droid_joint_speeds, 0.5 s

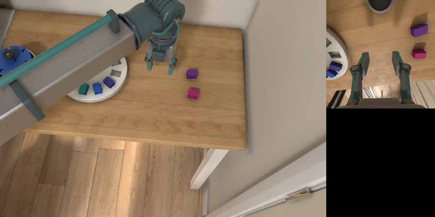R joints 46 91 208 213 0 -91 -36, 664 -628 75, 0 1 -100, -16 -99 -1, 48. Torso joints 605. Base. Camera 185 -641 801, 43 -1 -90, 7 -100 4

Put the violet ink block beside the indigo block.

[0.08, -0.04, 0.064, 0.064, 0.00, 0.05, -0.54, 0.50, 0.000, 0.000, 0.000, 0.000]
